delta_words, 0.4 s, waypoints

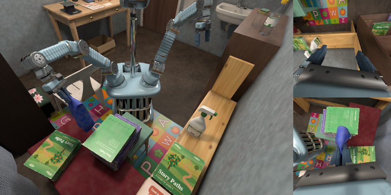R -360 607 521, 45 88 -17, -25 -6 -97, 9. L 410 466 967, 21 94 -27, 79 0 61, 94. Camera 1476, 5 73 68, 100 -7 0

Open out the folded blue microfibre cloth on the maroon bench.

R right 16 down 18 away 1 tipnear 2 ccw 26 tipleft 3 close 4 L right 0
